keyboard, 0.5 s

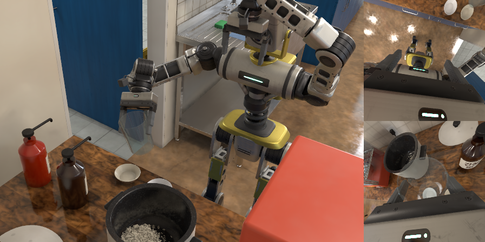R -112 746 967, -9 67 -74, -91 24 33, 87. L 212 519 1071, 0 100 0, -85 0 52, 110. Camera 1923, 3 59 81, 100 -5 0

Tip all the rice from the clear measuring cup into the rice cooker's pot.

R> a82 f45 w77 k1 e7 j9 x10
